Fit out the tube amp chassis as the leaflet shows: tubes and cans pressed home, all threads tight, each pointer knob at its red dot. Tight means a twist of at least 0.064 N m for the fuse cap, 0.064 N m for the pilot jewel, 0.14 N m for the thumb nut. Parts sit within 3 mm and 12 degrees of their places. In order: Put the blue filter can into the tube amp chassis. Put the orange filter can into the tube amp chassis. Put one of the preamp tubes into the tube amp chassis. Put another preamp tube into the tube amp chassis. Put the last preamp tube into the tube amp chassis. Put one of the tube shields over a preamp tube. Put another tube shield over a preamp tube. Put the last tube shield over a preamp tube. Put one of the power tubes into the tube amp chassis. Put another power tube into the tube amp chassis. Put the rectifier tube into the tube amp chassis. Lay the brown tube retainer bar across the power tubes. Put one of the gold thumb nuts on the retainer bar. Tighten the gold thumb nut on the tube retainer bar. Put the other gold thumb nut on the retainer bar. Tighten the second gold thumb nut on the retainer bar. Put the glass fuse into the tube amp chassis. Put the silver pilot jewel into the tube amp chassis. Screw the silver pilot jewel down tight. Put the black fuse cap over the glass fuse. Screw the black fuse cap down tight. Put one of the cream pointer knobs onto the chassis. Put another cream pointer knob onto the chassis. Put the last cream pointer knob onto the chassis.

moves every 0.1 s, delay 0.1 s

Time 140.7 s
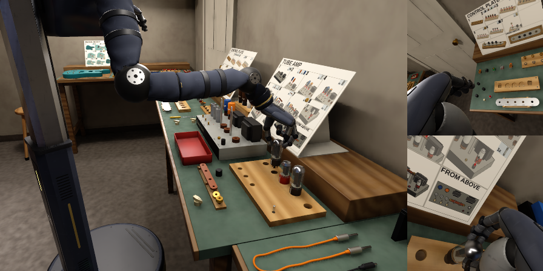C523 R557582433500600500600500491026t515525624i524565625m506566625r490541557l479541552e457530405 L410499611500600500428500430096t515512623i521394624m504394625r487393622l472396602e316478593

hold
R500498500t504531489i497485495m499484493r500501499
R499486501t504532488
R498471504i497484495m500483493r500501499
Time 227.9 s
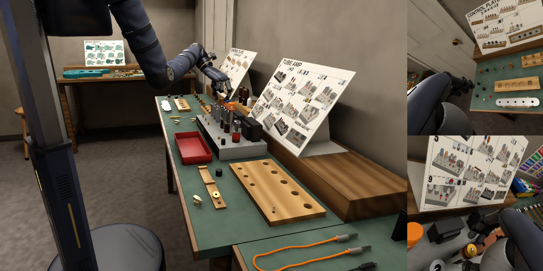C523 R518568522509599494580489441034t514522624i524570625m506572624r490540562l478539555e462536466 L410499611500600500428500430096t515512623i521394624m504394625r487393622l472396602e316478593

Rm500497501r500500502l500500503
Rr500500502
Rt501500500m500499500r500500502l500500502
Rr500500502
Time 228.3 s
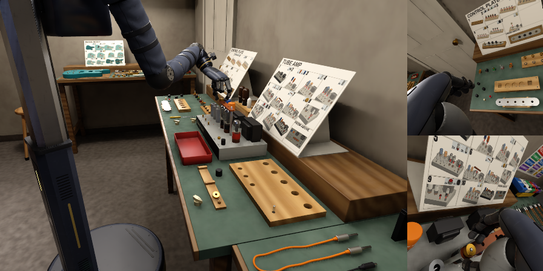C523 R518568521509599494580489441031t514524625i524570625m506570626r490540564l478539558e462536466 L410499611500600500428500430096t515512623i521394624m504394625r487393622l472396602e316478593

hold
R500500499500486500500r500500501
R500501499501464501500
R500501498500449501500e515504437
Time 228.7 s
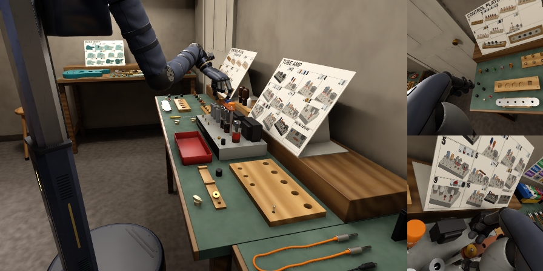C523 R518568522509599495588489454031t515524625i524570625m506570625r490540566l478540559e463536463 L410499611500600500428500430096t515512623i521394624m504394625r487393622l472396602e316478593

R500500497500444500500
R500500498501443500500
R500500499501443500500e534475435
R500499499501444500500
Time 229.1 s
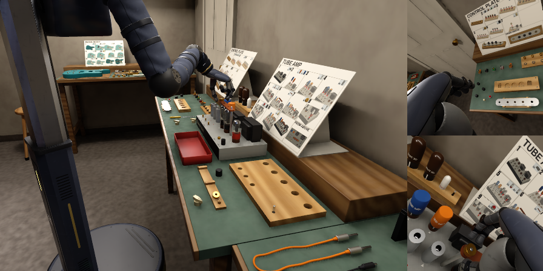C523 R518568521510599503594490532031t515524625i524570625m506570625r490540566l478540559e471535436 L410499611500600500428500430096t515512623i521394624m504394625r487393622l472396602e316478593

R499499499501443501500
R500499500501448501500
R502499499501457501500
R502499499501462501500
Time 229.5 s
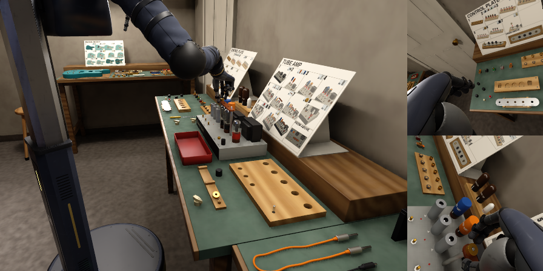C523 R518568521505600508544490589031t515524625i524570625m506570625r490540566l478540559e489518417 L410499611500600500428500430096t515512623i521394624m504394625r487393622l472396602e316478593

R502499499501465501500
R503499499501466500500
R504500499501466500500t496500500
R506500500501464500500
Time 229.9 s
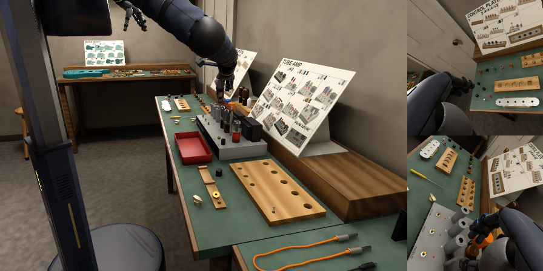C523 R517568521500600510494490599031t521524625i524570625m506570625r490540566l478540559e501505417 L409499611500600500428500430096t515512623i521394624m504394625r487393622l472396602e316478593

R506500500500460500500t491499499
R507500501501455500500
R509499503501449500500t487496500
R509499504501447500500t483496501i500498500m500497500e511495564
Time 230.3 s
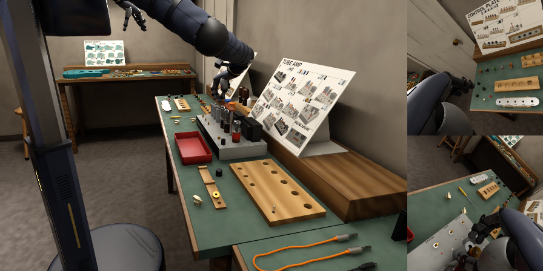C523 R516568520493599508438490578025t528530622i524570625m506570625r490540566l478540559e504505429 L409499611500600500428500430096t515512623i521394624m504394625r487393622l472396602e316478593

R506501504500462501500t491498502i500495500m500495500
R502501502500483500500t499501501m500495500
Rt502504500i500495500m500495500
Rt502505500i500495500m500495500
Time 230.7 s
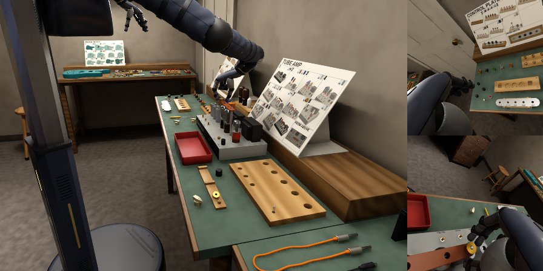C523 R519568522491599505411489544023t514527624i524566625m506565625r490540566l478540559e507504447 L410500612500600500428500430096t515512623i521394624m504394625r487393622l472396602e316478593

Rt501505500i500495500m500495500
R500500500i500495500m500495500
Rt500499500i500495500m500500499
R501501501500501500500t500499500i500495500m500500499
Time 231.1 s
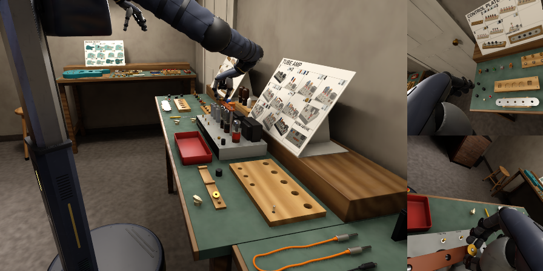C523 R518568521491599505411490544015t515531625i524560626m506561626r490540566l478540559e507504447 L410499611500600500428500430096t515512623i521394624m504394625r487393622l472396602e316478593

R500501500500519500500t500503499i500499499m500497499
R500501498500541500500t500511497i499496498m500494498r500500499l501500499
R500500497500550500500t502517495i498493497m500491497r500500497l501500497
R499500497500549500500t505518495i498490497e493495449
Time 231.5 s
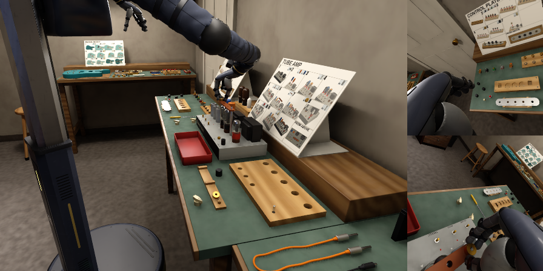C523 R518568521494600507434490574013t511532624i524560626m506560625r490540565l479540559e506505437 L410499611500600500428500430096t515512623i521394624m504394625r487393622l472396602e316478593

R499500498500546501500t509517495m499491496r500500497
R497500498501541501500t512514496i497488496r500500497l500500498
R495500498501536501500t514512497i497487495m499495498l501500498e487507477
R493500498501535501500t509512496i497489496m500497499r500500497l501501498e478522484
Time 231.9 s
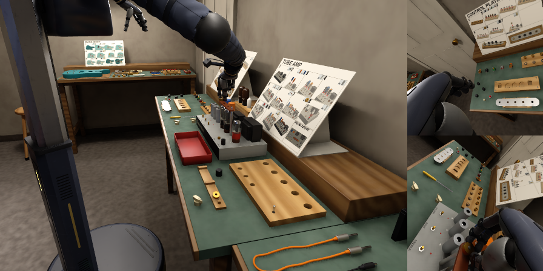C523 R519568521500600510491490599003t508538622i524561626m506552622r490540561l479540556e504503420 L410499612500600500428500430096t515512623i521394624m504394625r487393622l472396602e316478593

R493501499500536500500m500498500r500501497l500501498e473530491
R494501500500536500500e471533498
R494501501500538500500t508511497i498488496r500501498l500500498
R494501502500546500500
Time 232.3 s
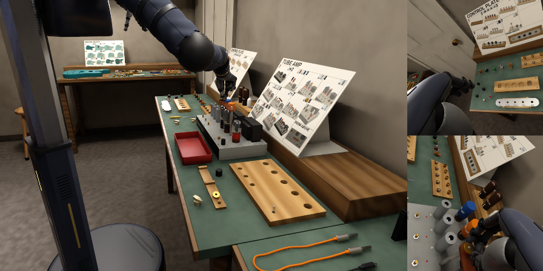C523 R519568521504599510542489590002t508539622i524561626m506552623r490541558l479541553e494513415 L410499611500600500428500430096t515512623i521394624m504394625r487393622l472396602e316478593

R495500503500553500500t509511497r500501498l500501498
R496500503500556500500
R496500503500557500500e458534560
R497501504499558500500t509512496i498489496m500497499r499501499e465522567
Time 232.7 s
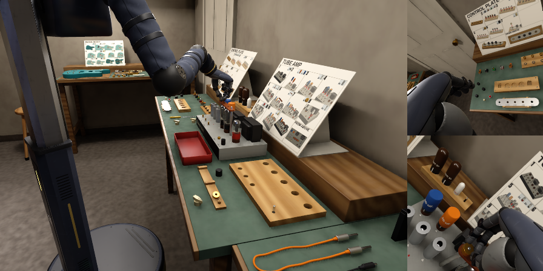C523 R519568520509599505593490536002t507539622i524560626m506552623r490541557l478542551e475532428 L410499611500600500428500430096t515512623i521394624m504394625r487393622l472396602e316479593

R498501504499557500500e477510570
R499500505499557500500e485500570
R500500505499551500500t510511497i497490497m500498499r500501500e490494565
R500500505499531500500t509504499i498496498m500503500r500500502l500500501
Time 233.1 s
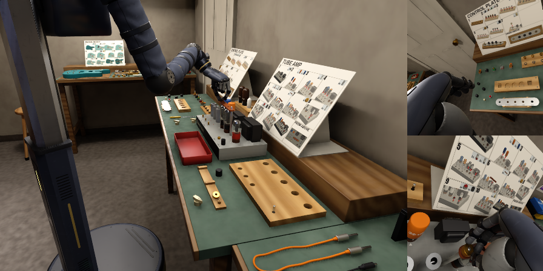C523 R518568520509600496589490456001t506539622i525559625m506552623r490542556l478542551e464537455 L409499611500600500428500430096t515512623i521394624m504394625r487393622l472396602e316478593

R500500504t508493502i499505500m501512502r500499504l501499503
R501500503500502500500t507485503i500510500m501517503r500498508l501498505
Rt508485503i500510500m501517503r500499505l500499504
Rt508488501i500507500m500509501
